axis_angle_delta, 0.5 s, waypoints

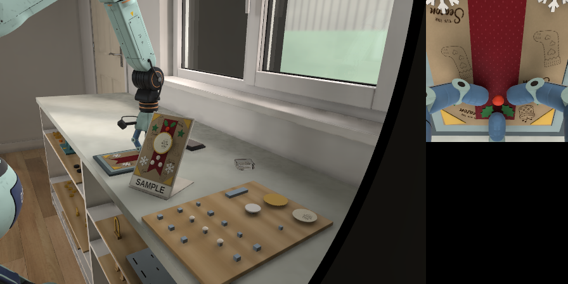R 435 154 10, 0 0 -100, 48 88 0, 24, tips 0 -18 133, 18 10 132, -18 11 132. Base. Camera 60 -740 373, 55 78 -31, 83 -56 4

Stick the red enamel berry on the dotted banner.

position: 0.1 0.0 0.6; gripper: 2.1; index: -0.2 -0.1 0.0; middle: 0.2 -0.2 0.1
base: 0.0 0.0 0.0
